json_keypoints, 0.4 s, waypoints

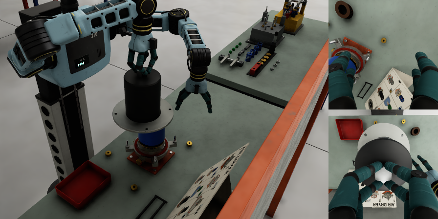R 433 -50 447, -1 -1 -100, 0 100 -1, 3, tips 18 -9 130, 19 10 128, -19 9 128, -19 -8 127. L 540 150 224, -1 -1 -100, 88 48 -1, 112, tips 19 66 131, 19 -67 131, -19 -66 131, -19 67 131. Base. Camera 971 -743 953, -43 67 -61, 83 56 3
{"right": {"points": [434.0, -48.9, 566.8, 433.3, -61.4, 447.0, 433.4, -38.6, 446.7], "thumb": [18.3, -9.0, 129.9], "index": [18.6, 10.1, 127.9], "middle": [-18.6, 9.0, 127.6], "ring": [-18.6, -8.3, 127.1]}, "left": {"points": [540.8, 151.2, 344.0, 597.7, 181.9, 223.4, 482.2, 118.6, 224.7], "thumb": [18.8, 66.2, 131.1], "index": [18.6, -66.6, 130.7], "middle": [-18.6, -65.8, 131.4], "ring": [-18.6, 66.7, 131.0]}, "base": [0.0, 0.0, 0.000]}

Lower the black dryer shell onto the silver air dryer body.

{"right": {"points": [435.5, -2.4, 538.5, 435.8, -12.9, 418.6, 435.6, 7.1, 418.5], "thumb": [14.3, 7.0, 121.5], "index": [18.6, -6.7, 117.5], "middle": [-18.6, -12.3, 114.5], "ring": [-18.6, 12.9, 113.5]}, "left": {"points": [564.0, 192.3, 314.0, 626.6, 214.2, 194.2, 502.4, 170.4, 193.7], "thumb": [18.6, 66.5, 130.9], "index": [18.6, -67.4, 130.4], "middle": [-18.6, -65.9, 131.3], "ring": [-18.6, 66.4, 130.9]}, "base": [0.1, 0.0, 0.000]}
